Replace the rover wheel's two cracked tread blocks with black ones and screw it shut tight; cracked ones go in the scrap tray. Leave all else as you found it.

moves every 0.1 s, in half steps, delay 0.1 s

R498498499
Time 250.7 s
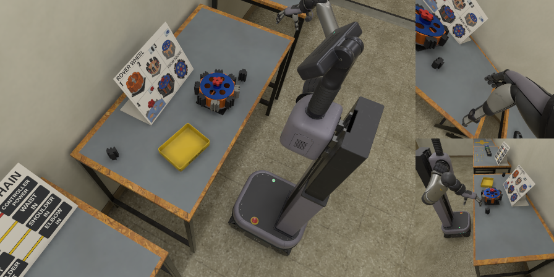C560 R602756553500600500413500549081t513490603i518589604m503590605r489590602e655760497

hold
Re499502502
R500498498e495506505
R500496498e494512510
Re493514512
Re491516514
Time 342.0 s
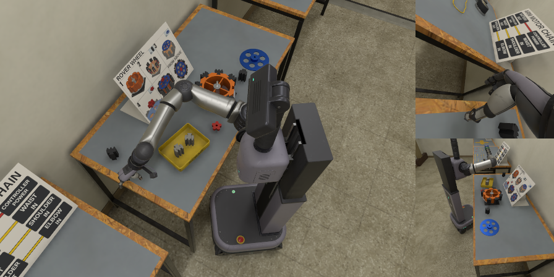C560 R425804375500600499409500458050t512496604i512582605m505536562r492534555e483750450

R428504610500516500500
R428504610500516500500
R429504608500516502500
R429506606500516502500e503520512
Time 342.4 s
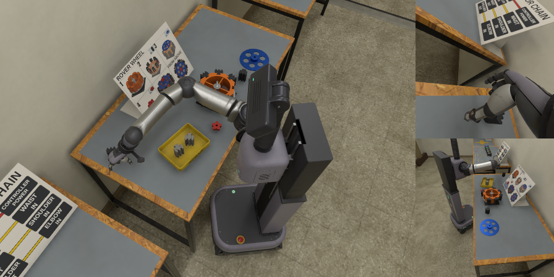C560 R412805395501600499406500467050t512496604i512582605m505536562r492534555e486753456

R434510600500516502500e499524506
R447514581502514500500
R464516556502510500500
R480510529
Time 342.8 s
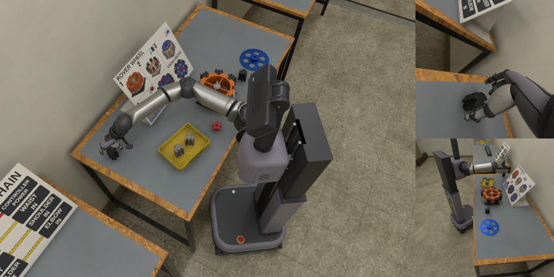C560 R400807412501600499403500475050t512496604i512582605m505536562r492534555e486756458

hold
hold
hold
hold
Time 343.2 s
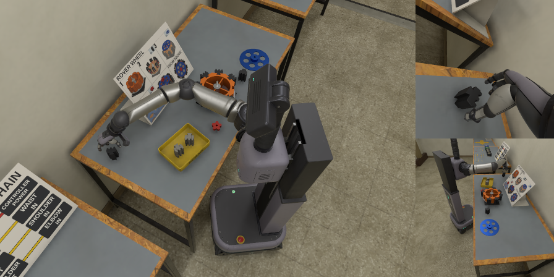C560 R397809416501600500403501478050t512496604i512582605m505536562r492534555e485757457

hold
hold
hold
R503496497
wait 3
R501516498t500505500i500496500
R501532498t500513500i500488500
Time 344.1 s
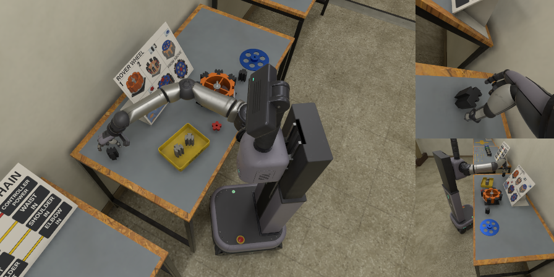C560 R397808416500600500403500478050t512496604i512582605m505536562r492534555e485757457

R501536498i501488500
R501526498t500511500i501489500
R501514498t500511500i500488500
Rt500510500i500488500
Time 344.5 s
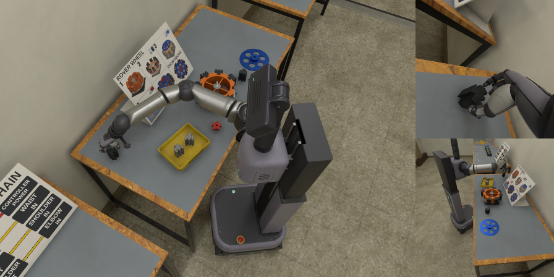C560 R397814416500600500403500478031t513509604i513569605m505536562r492534555e485759457

Rt500505500i500491500
R502500500t501503499i501495499
Rt501509499i501489498m500500498r500500498
Rt501514497i502485496m500500497
Rr500500497
Rt501517497i502483496m500500497
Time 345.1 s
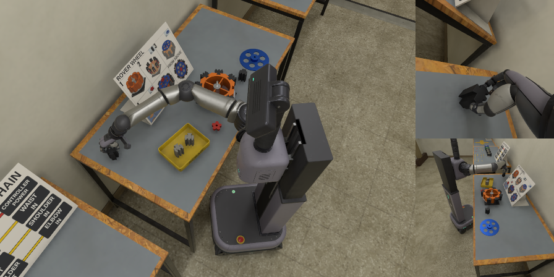C560 R397815416500600500403500478024t513513604i513563605m505536560r492534554e485759457

Rr500500498
Rm500500497r500500498
Rr500500498
hold
Rm500500498r500500498
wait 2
R508482498500504500500m500501498r500501499
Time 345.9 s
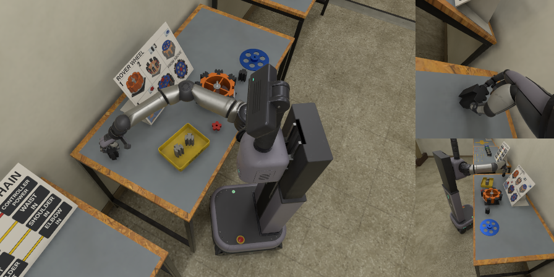C560 R397815416500600500403500478024t513513604i513563605m505536554r492534549e485759457

R514462499500510500500
R532434496500520502500e518464524
R551416498500528502500r500501499e524458533
R565406497500536500500
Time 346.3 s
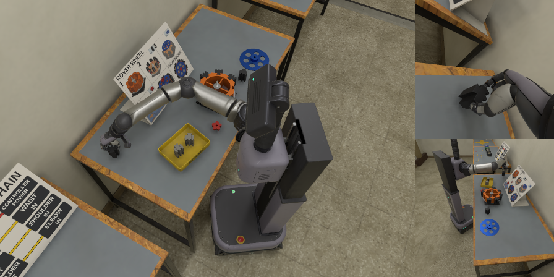C560 R400808416500600500401500485024t513513604i513563605m505537553r492535548e486756458

R574402499500540500500
R576400498500540500500
R578402498500540500500
R578404498500538500500e528456516
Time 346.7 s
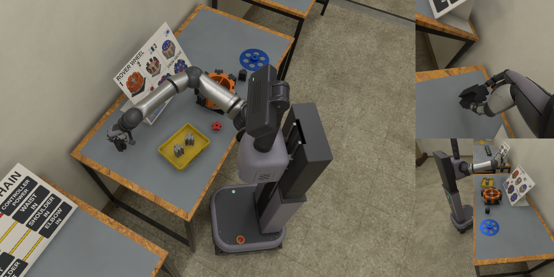C560 R412791416500600500400500508024t513513604i513563605m505537553r492536547e492747464

R573412497500536498500e523462509
R561432498501530498500
R547456497501522498500
R528478497
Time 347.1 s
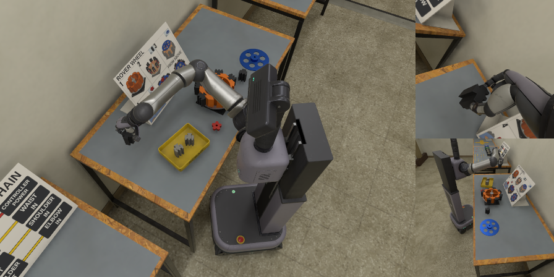C560 R424778416500600500404500528024t513513604i513563605m505537553r492536547e497740467

R514490497500506500500
R506496499
hold
hold
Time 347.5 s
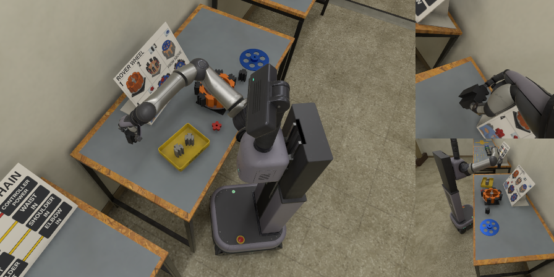C560 R427776416500600500405500532024t513513604i513563605m505537553r492536547e498738467

hold
B499500495
B498500487
B497500477
B496501467
